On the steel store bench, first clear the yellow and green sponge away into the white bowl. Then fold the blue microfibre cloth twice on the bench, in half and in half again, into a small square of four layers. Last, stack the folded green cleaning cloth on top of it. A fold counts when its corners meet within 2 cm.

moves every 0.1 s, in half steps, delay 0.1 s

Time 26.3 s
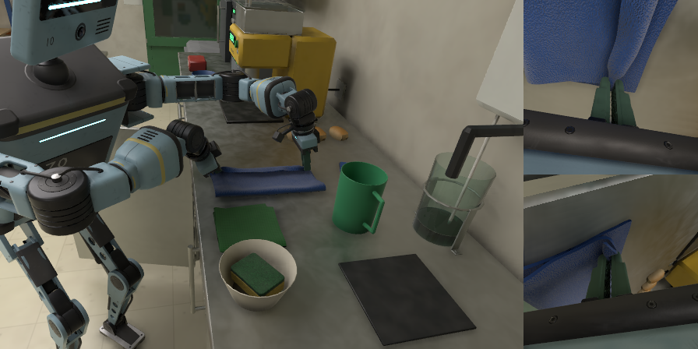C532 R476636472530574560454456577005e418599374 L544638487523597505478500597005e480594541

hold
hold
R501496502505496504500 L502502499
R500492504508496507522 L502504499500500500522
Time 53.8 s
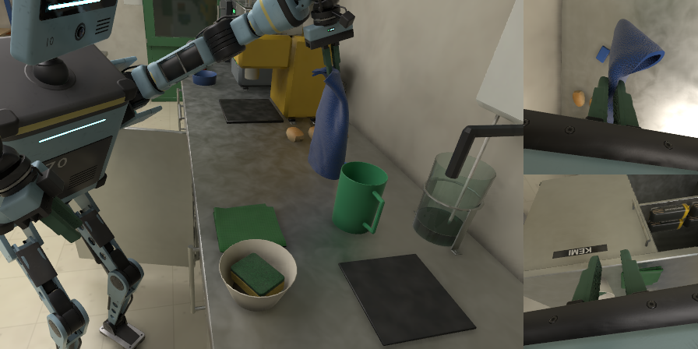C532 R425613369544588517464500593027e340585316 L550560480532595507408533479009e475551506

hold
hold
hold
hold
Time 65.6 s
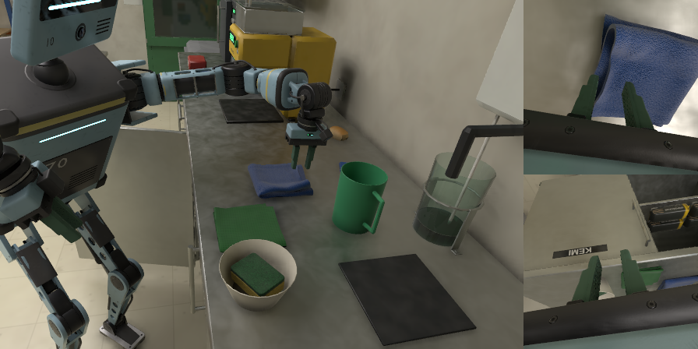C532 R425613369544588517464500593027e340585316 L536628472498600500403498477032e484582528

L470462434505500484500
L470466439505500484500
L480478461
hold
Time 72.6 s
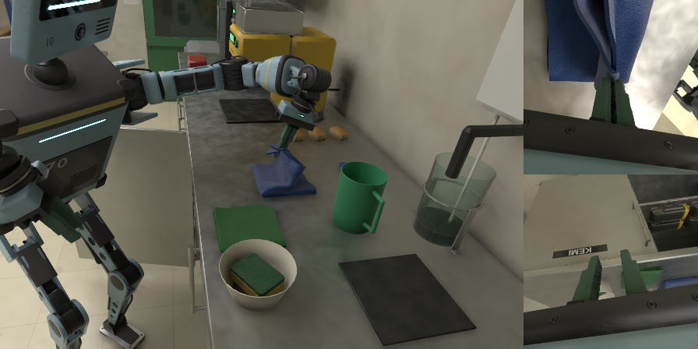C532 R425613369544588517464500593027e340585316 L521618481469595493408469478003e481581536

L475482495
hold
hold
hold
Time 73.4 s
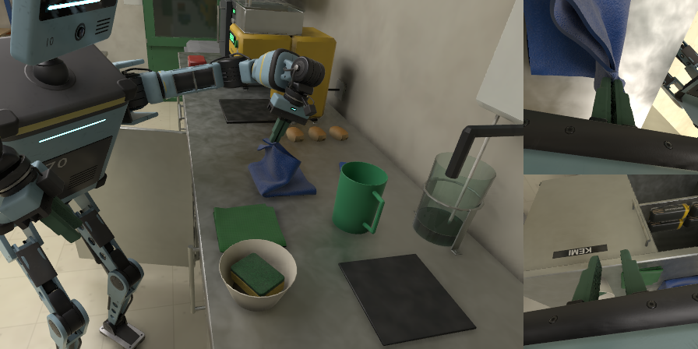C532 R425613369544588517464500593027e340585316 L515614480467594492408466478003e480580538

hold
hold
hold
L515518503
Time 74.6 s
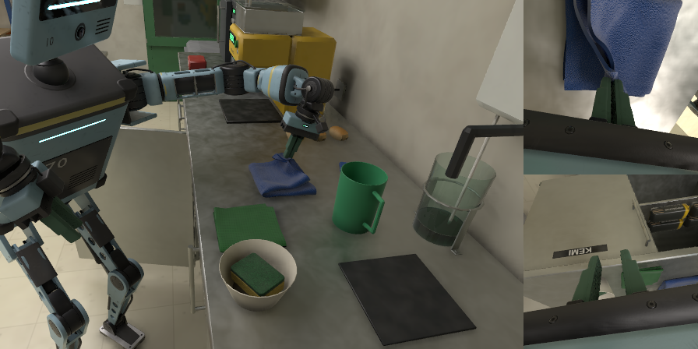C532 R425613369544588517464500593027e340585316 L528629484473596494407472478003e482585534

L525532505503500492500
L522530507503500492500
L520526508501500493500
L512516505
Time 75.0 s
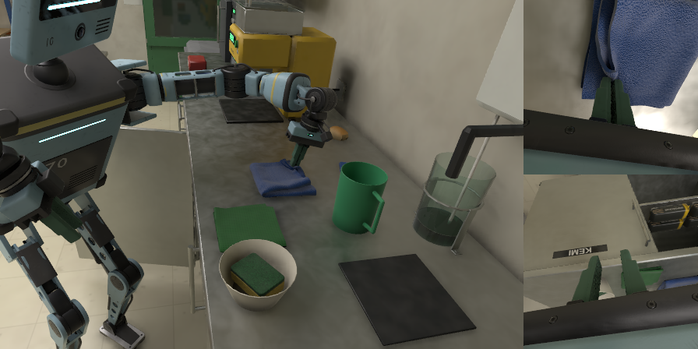C532 R425613369544588517464500593027e340585316 L534636485478597495405477478003e483586532

L504506500501500497500
hold
L500500500
L498496501
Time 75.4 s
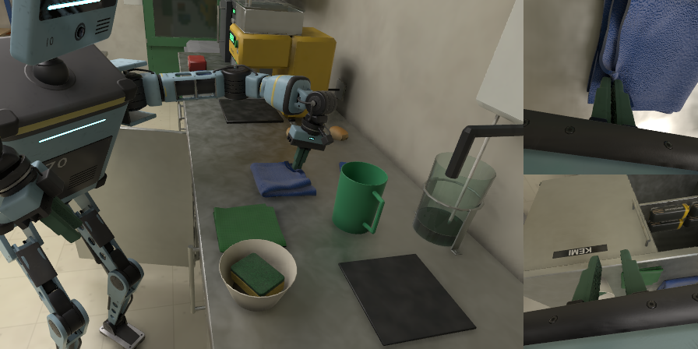C532 R425613369544588517464500593027e340585316 L536638485480598496405480478003e483587532

L490482494499500503500
L480466488498500505500
L476456483498500505500
L476458483498500505500
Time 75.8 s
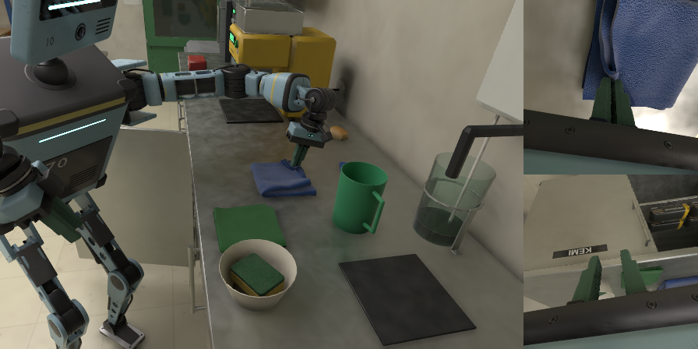C532 R425613369544588517464500593027e340585316 L533634484478597495405478478003e483586532

L483472473498500505500
L493490465
L508510471
L517524485501500497500
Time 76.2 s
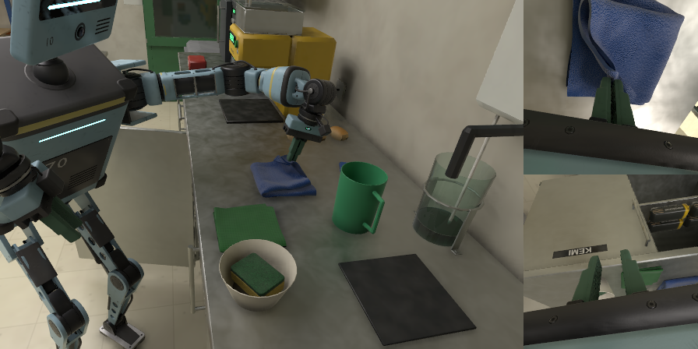C532 R425613369544588517464500593027e340585316 L530628479475597494406475478003e483584530

L522532502502500495500
L523530513501500493500
L519526519
L514520522500500496500
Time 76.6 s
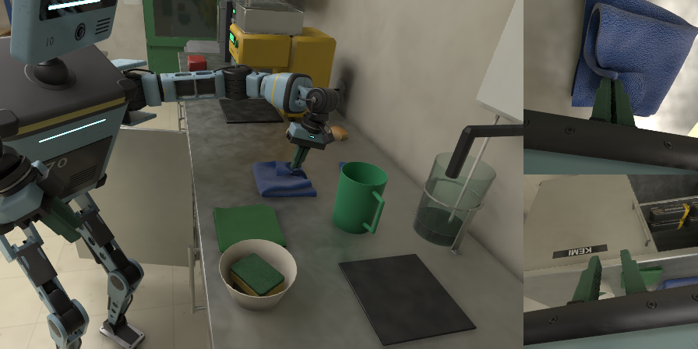C532 R425613369544588517464500593027e340585316 L533633478477597495405477478003e484586527

L510516524501500497500
L508514523501500497500
L506508515
hold
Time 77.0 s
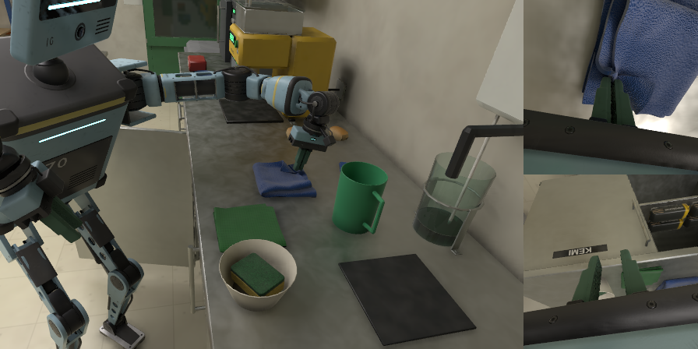C532 R425613369544588517464500593027e340585316 L536637483480598495405479478003e484587530

hold
hold
L487480496499500503500
L474458493499500507500
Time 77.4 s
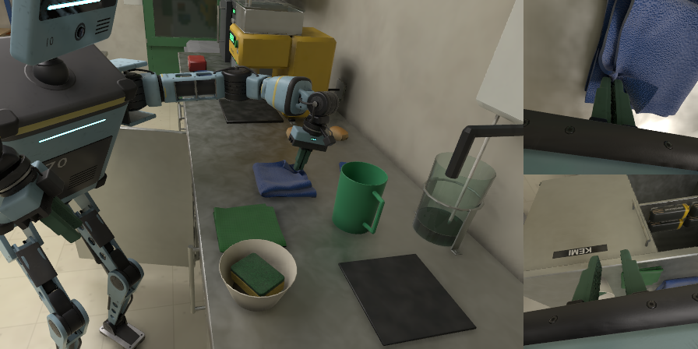C532 R425613369544588517464500593027e340585316 L536637484480598495405479478003e484587530

L467446492499500507500
L466446491497500508500
L467448488497500508500
L467450488497502508500e494476505
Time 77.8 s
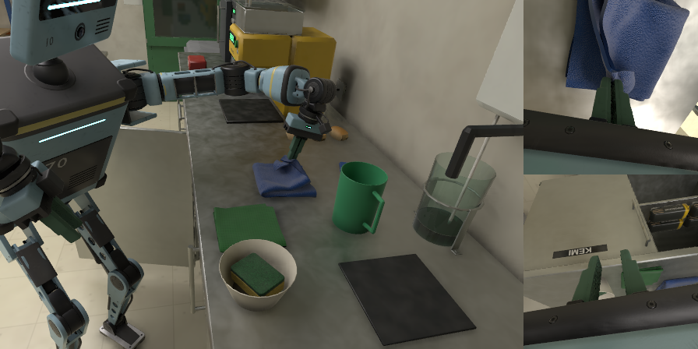C532 R425613369544588517464500593027e340585316 L529626482475597494406474478003e483584532

L464450487500502509500
L465452484497500508500
L467458479497500508500
L475464477499500507500e499478489
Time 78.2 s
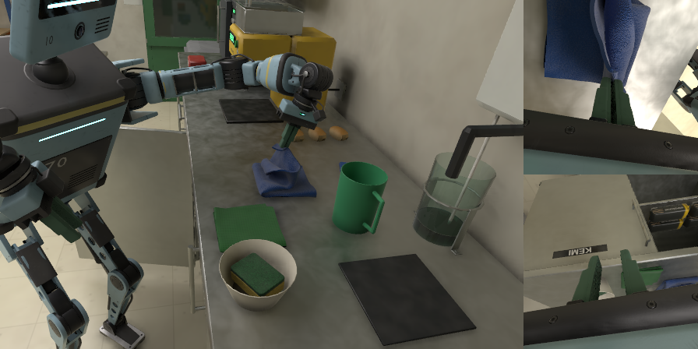C532 R425613369544588517464500593027e340584316 L523617479470595493407470478003e482580533

L491482471500500504500e503476476
L508498467
L510504479
hold
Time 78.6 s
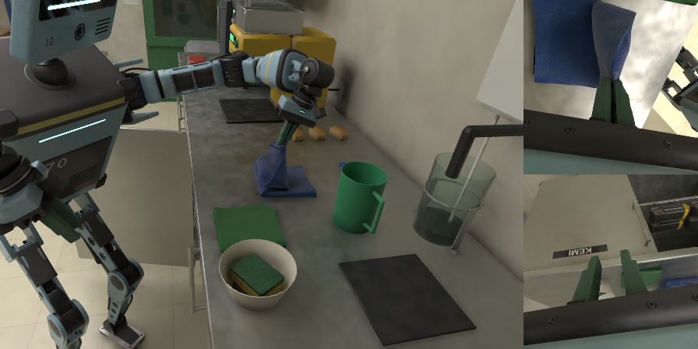C532 R425613369544588517464500593027e340585316 L521613472467594493408466478003e482576528

hold
hold
hold
hold
hold
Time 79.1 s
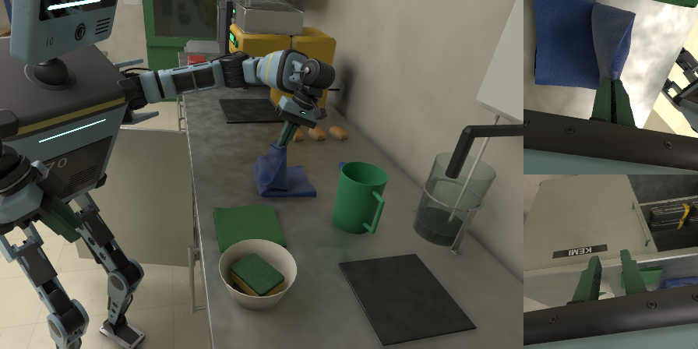C532 R425613369544588517464500593027e340585316 L521613472467594493408466478003e482576528

L500500500
L508508503
L522520507
L532530510
L536532513
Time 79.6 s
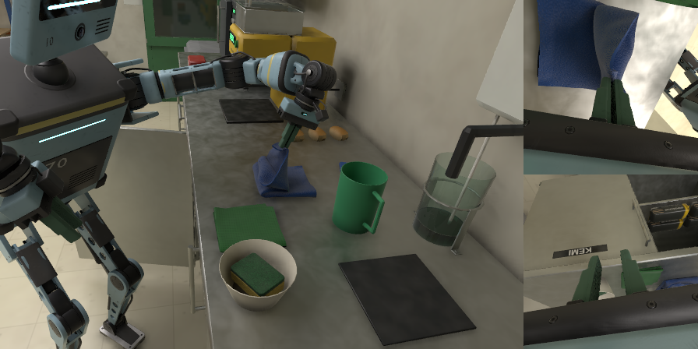C532 R425613369544588517464500593027e340585316 L523615473467594493408466478003e483577527

L534532514
L531534516
L528534515501500497500
L526536516500500496500
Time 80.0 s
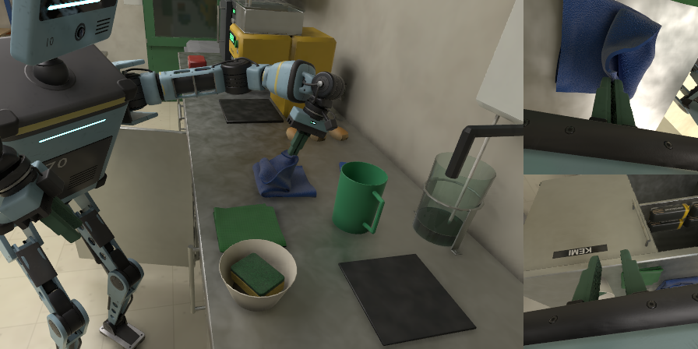C532 R425613369544588517464500593027e340585316 L530622476467594493408466478003e484580523

L524534517500500496500
L523534518500500496500
L519534515502500495500
L515532512
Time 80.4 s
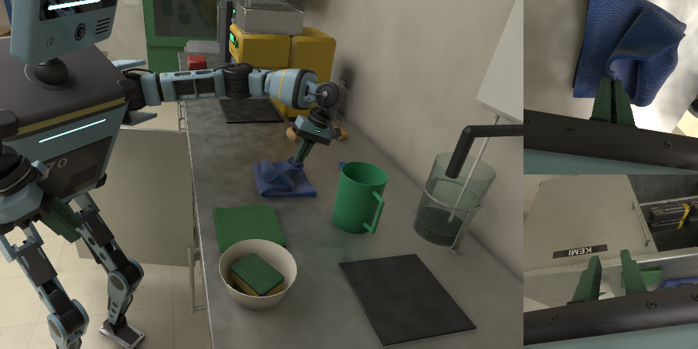C532 R425613369544588517464500593027e340585316 L535628479469595493408468478003e485583522

L511530512502500495500
L509528513
L508522512500500496500
hold
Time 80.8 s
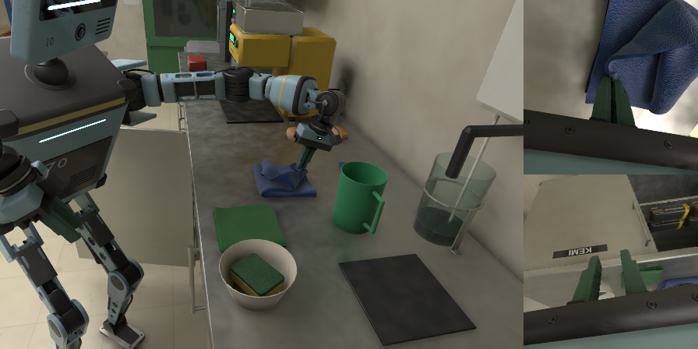C532 R425613369544588517464500593027e340585316 L538636482473596494406472478003e485586523

L500502500
hold
hold
hold
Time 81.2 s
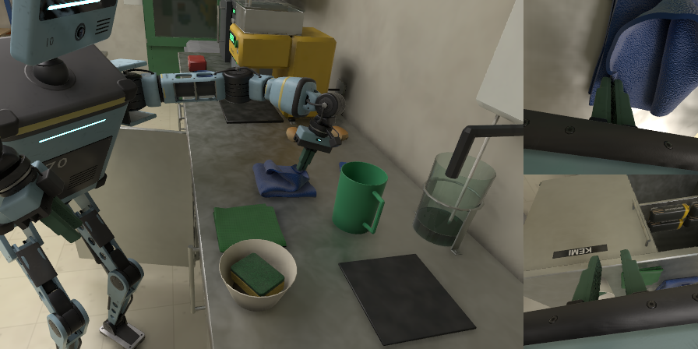C532 R425613369544588517464500593027e340585316 L539637483474596494406473478003e485586523

hold
hold
hold
hold
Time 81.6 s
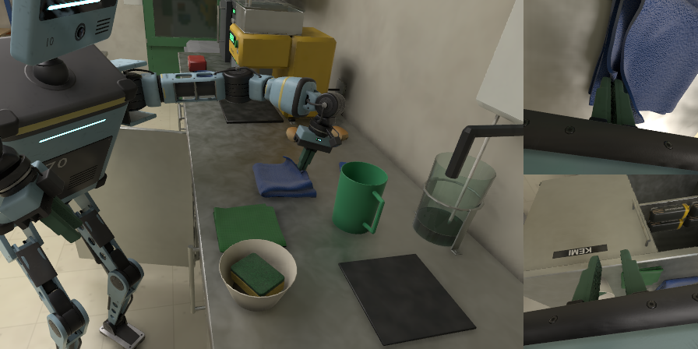C532 R425613369544588517464500593027e340585316 L539637483474596494406473478003e485586523

hold
hold
hold
hold
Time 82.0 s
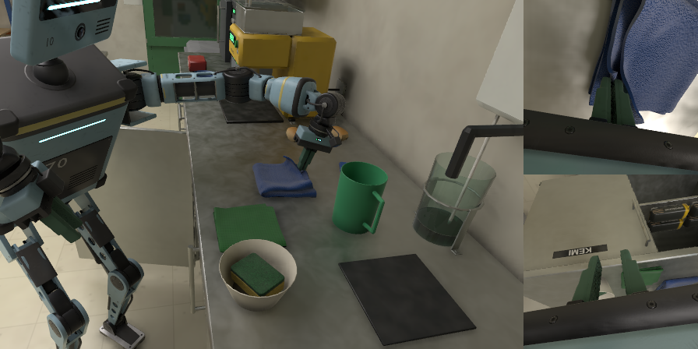C532 R425613369544588517464500593027e340585316 L539637483474596494406473478003e485586523

hold
L505500502500500500513
L510498502500500500517
L518492504501500497500
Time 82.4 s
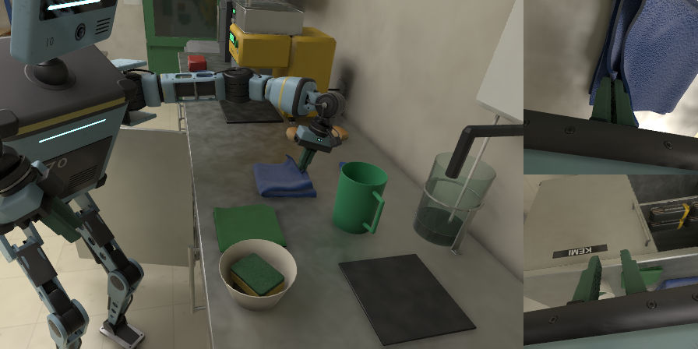C532 R425613369544588517464500593027e340585316 L539637483474596494406473478009e485586523

L523484506503500492500
L520474503503500489500
L513468500502500487518
L506468495503500485500
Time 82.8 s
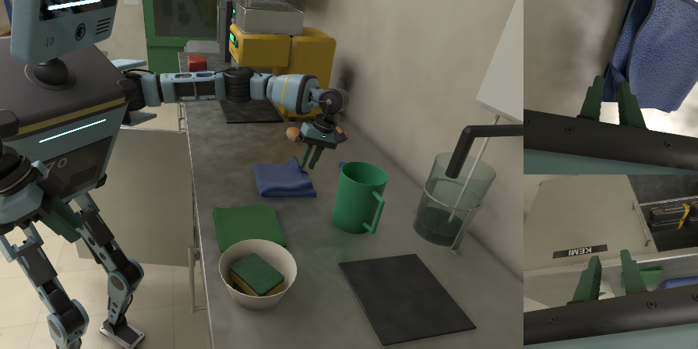C532 R425613369544588517464500593027e340585316 L543634484478597495405478478020e485584520

L502470490506500481536
L493476481508500476500
L488482477507498474500
L489488483504500482500
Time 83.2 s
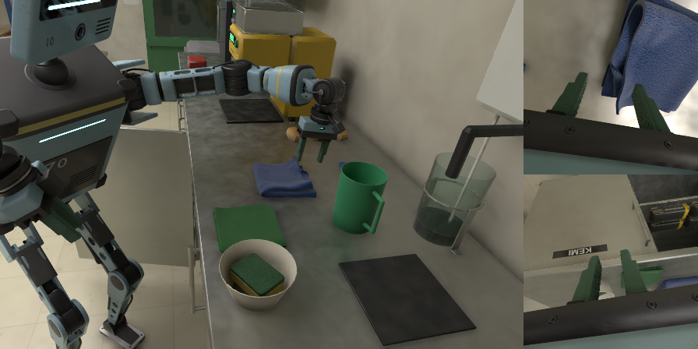C532 R425613369544588517464500593027e340585316 L544627481492600499403492478066e484580525

hold
hold
hold
L484500526497500508482e493496522
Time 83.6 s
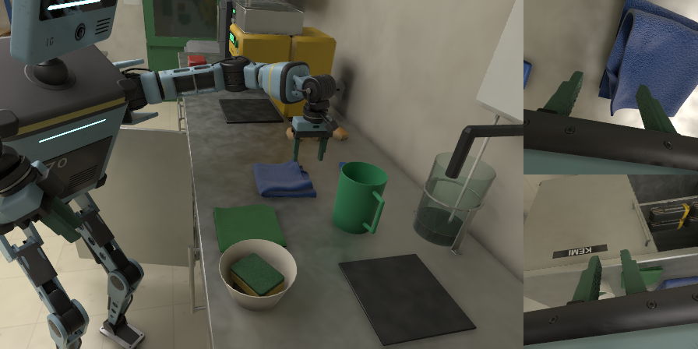C532 R425613369544588517464500593027e340585316 L542626479501600501403501478070e483579529

L470500554495500516464
L464502566494500519500
L470508559496500518500
L480522535
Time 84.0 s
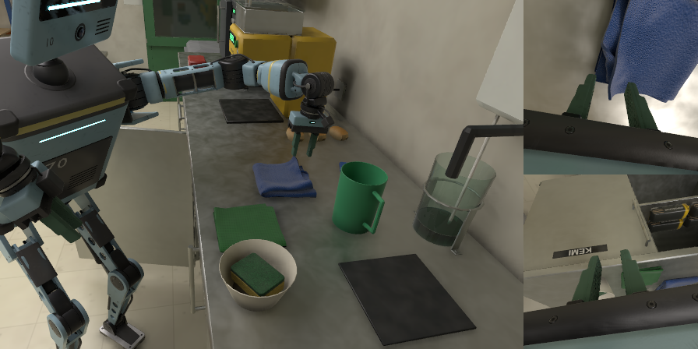C532 R425613369544588517464500593027e340585316 L537626488492600498403491478034e481580536

L492534515
L497540504
L501538502
L502522499
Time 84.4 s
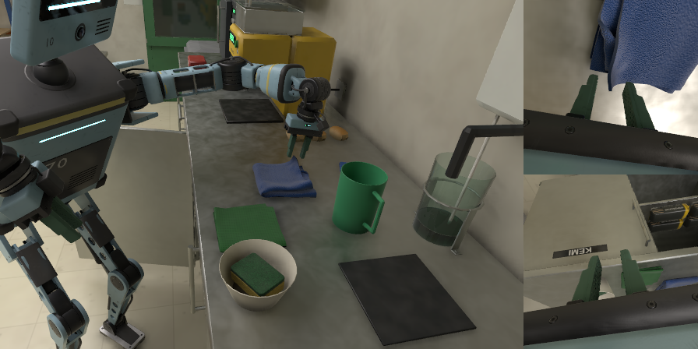C532 R425613369544588517464500593027e340585316 L535632493487599497403487478034e479583541

L500508500
hold
L500500500500500500482
hold
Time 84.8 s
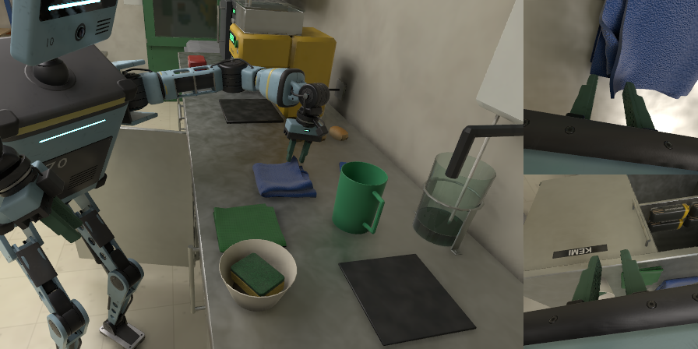C532 R425613369544588517464500593027e340585316 L535635493487599497403487478034e479584541

hold
hold
L500500500500500500492
L500500500500500500492
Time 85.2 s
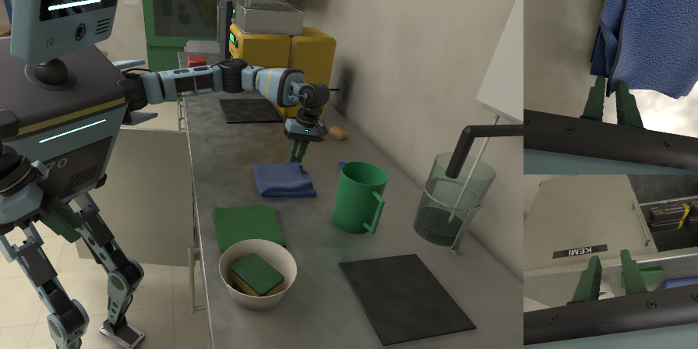C532 R425613369544588517464500593027e340585316 L535635493487599497403487478016e479584541

L500500500500500500495
hold
hold
hold
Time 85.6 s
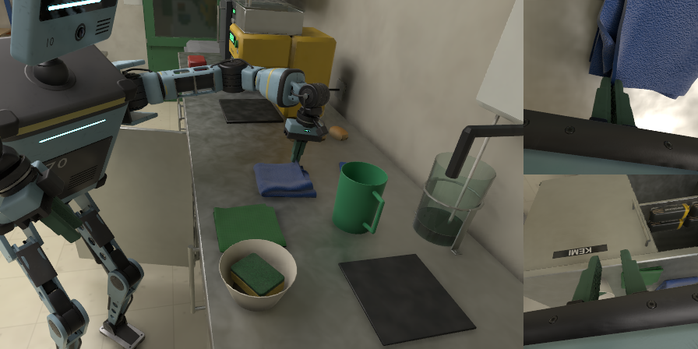C532 R425613369544588517464500593027e340585316 L535635493487599497403487478003e479584541

L494488497502500495500
L487476493502500490500
L481470490502500487500
L478474489502498487500
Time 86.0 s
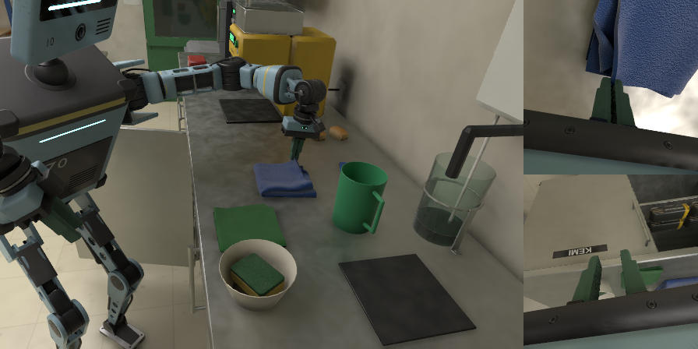C532 R425613369544588517464500593027e340585316 L533632492492600498403492478003e478583543

L477476487503500489500
L478480489503500492500
L486488494502500495500
L495496498
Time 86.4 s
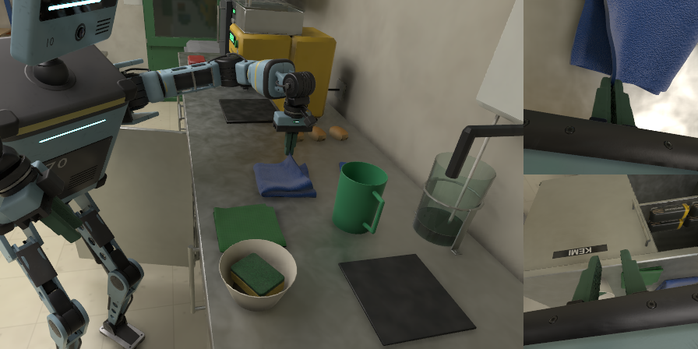C532 R425613369544588517464500593027e340585316 L528627490500600500403500477003e476582546

hold
L502500499
L502500499
L509498495497500508500
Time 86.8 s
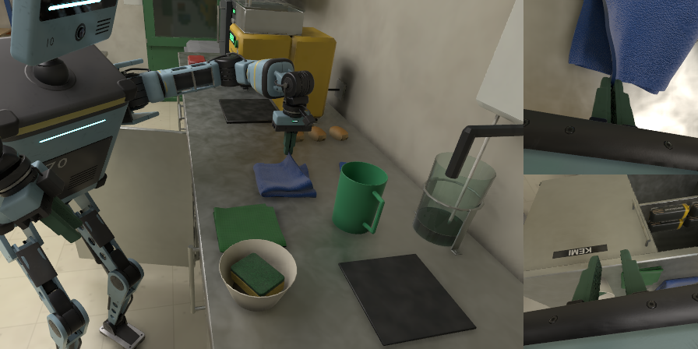C532 R425613369544588517464500593027e340585316 L528627490500600500403500477003e476581547

L519496493494500519500
L525498492494500523500
L523502492494500523500
L522506495495500521500
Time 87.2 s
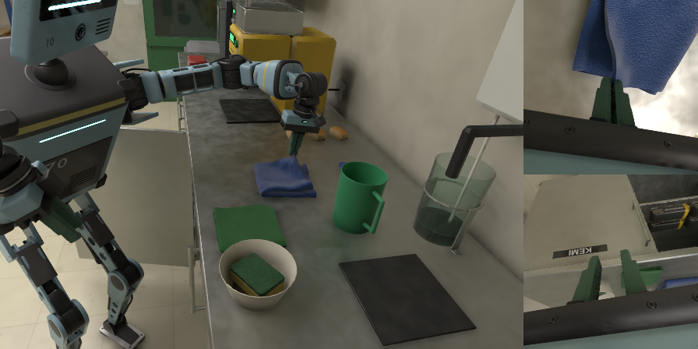C532 R425613369544588517464500593027e340585316 L532627489489599497403488477003e479581540

L520512499495500521500
L521514501494500519500
L520516499496502518500
L511510499
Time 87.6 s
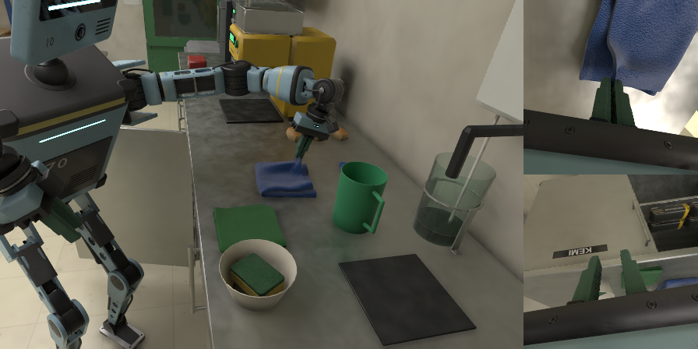C532 R425613369544588517464500593027e340585316 L537629488472596493407471478003e483583529

L503504501499500503500
hold
hold
hold
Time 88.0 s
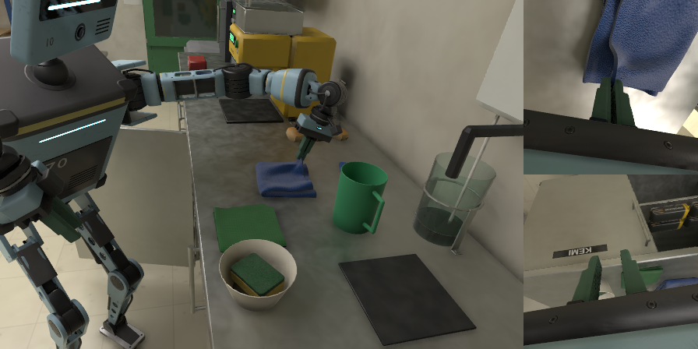C532 R425613369544588517464500593027e340585316 L537630488469595493408468479003e484584525

L504510498
L504518500
L505522502
L505520502500500500527
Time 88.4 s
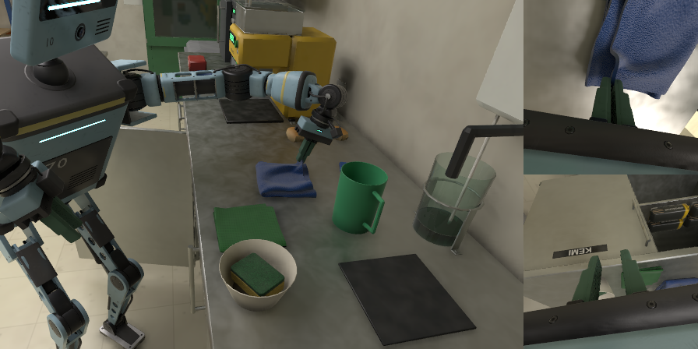C532 R425613369544588517464500593027e340585316 L538633488469595493408468479003e485585524

L503512501
hold
hold
hold
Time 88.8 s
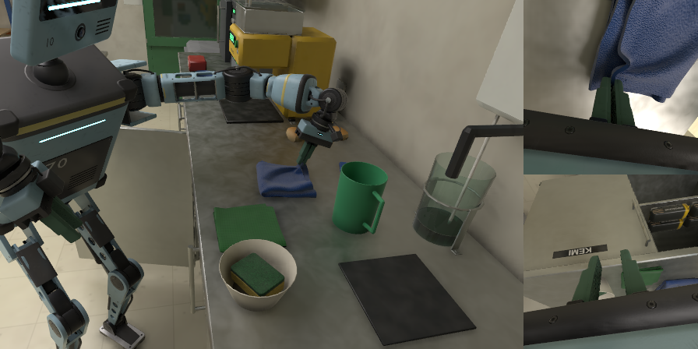C532 R425613369544588517464500593027e340585316 L538635488469595493408468479003e485586524

hold
hold
hold
L499500498500500500532
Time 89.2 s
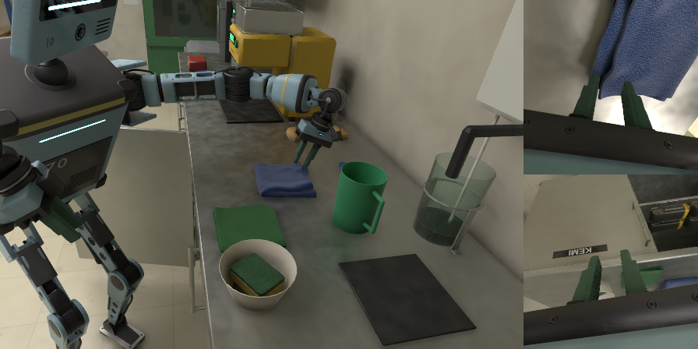C532 R425613369544588517464500593027e340585316 L538635488469595493408468479030e485586524

hold
L502494499502500499500
L505474502503500492500
Re498500501 L507458501503500485500e492468520
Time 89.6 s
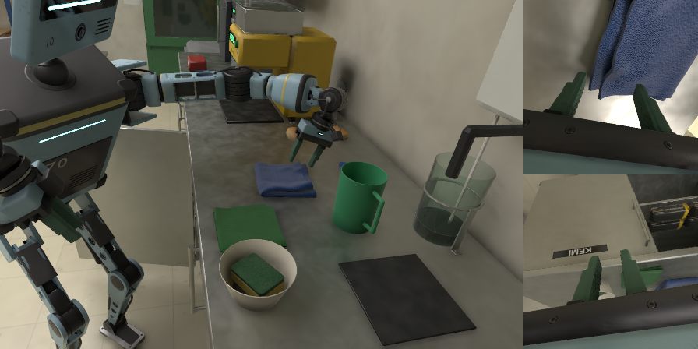C532 R425613369544588517464500593027e340585316 L539634488469595493408468478062e485586524

L511454490506500477500
L514460475508500471508
L515476456508500469500
L518486448508498469500
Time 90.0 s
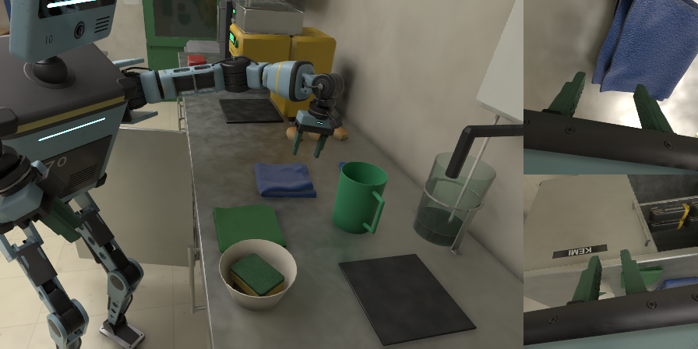C532 R425613369544588517464500593027e340585316 L541625486485599497404484478064e483579527

L512494462505500479500
hold
L500500500499500498500
hold
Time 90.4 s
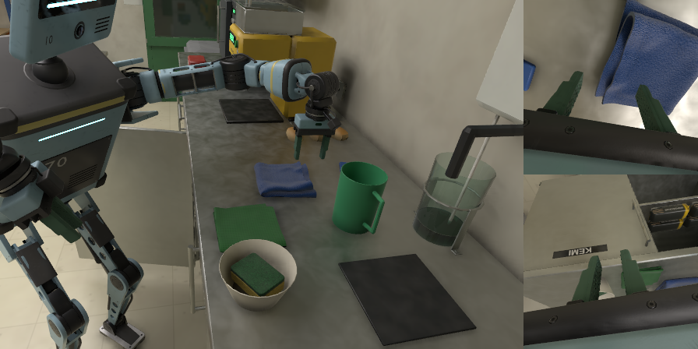C532 R425613369544588517464500593027e340585316 L543623478500600500403500478070e483577526

hold
hold
L497516486499500503478
L492534472500500504460
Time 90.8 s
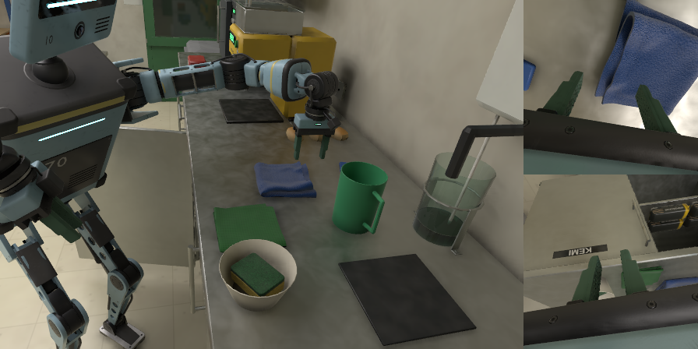C532 R425613369544588517464500593027e340585316 L543624478500600500403500477070e483577527

L490542467500500504460
L491540469499500503473
L494536480499500503500
L497534490
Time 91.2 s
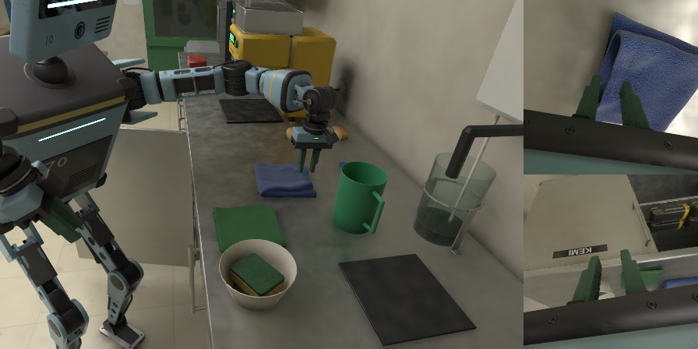C532 R425613369544588517464500593027e340585316 L541632471497600500403497478027e484580523

L501532497
L500528500
L501518502
hold
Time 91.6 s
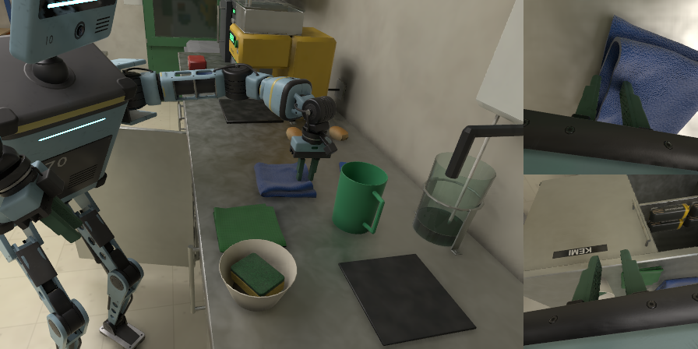C532 R425613369544588517464500593027e340585316 L541639471497600500403497478026e485583523

L500500500
hold
L500500500500500500490
L498500501
L496500500500500500490
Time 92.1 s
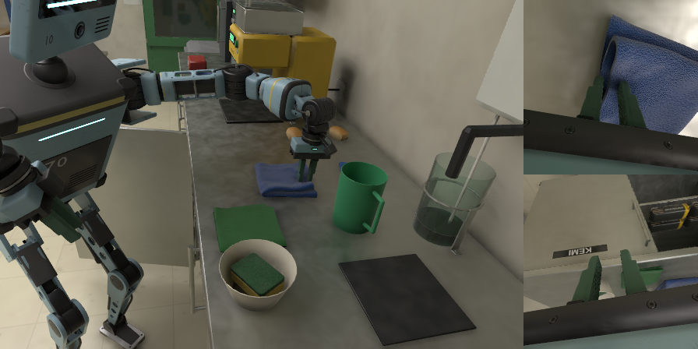C532 R425613369544588517464500593027e340585316 L541639471497600500403497478017e485584523

L495500498500500500492
L496500497500500500495
hold
hold
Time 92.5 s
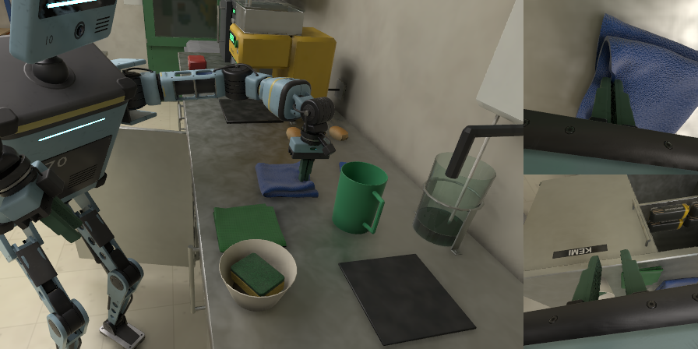C532 R425613369544588517464500593027e340585316 L540639471497600500403497478003e485584523

L500502500
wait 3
L501490497499500503500
L501482493498500505500
L502480487498500505500
L504486487498500505500
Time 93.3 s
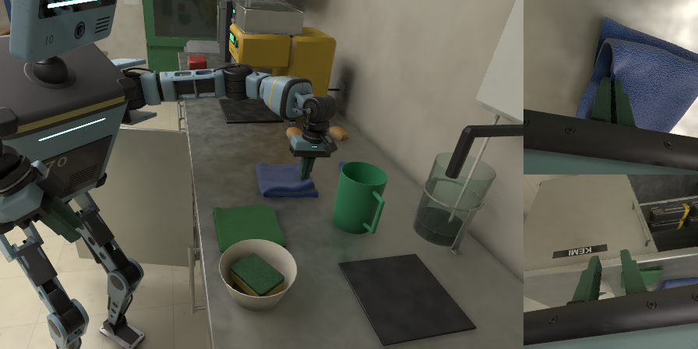C532 R425613369544588517464500593027e340585316 L540636470494600499403494477003e485583522

L507492483498500505500
L507498483498500505500
L502500487
hold
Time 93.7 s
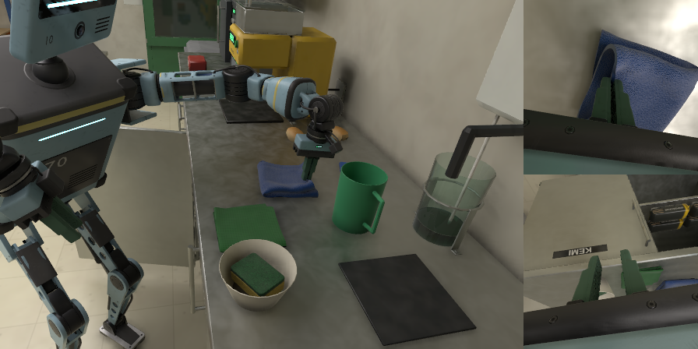C532 R425613369544588517464500593027e340585316 L541635466490600498403490477003e486583516

L500500500500500500500
hold
hold
L502506499
L502512499
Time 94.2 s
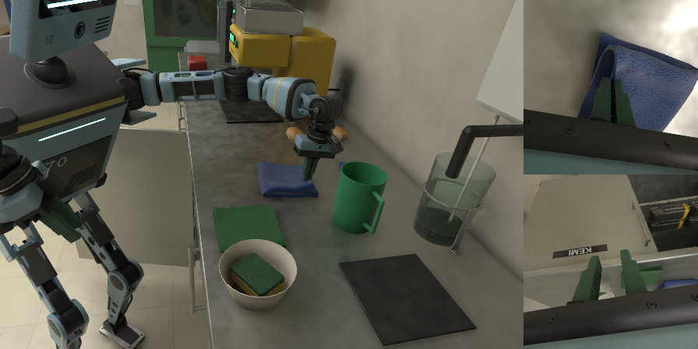C532 R425613369544588517464500593027e340585316 L541635466490600498403490477003e486583515

L503516501
L504516500500500500517
L507510501
L510500502500500500531
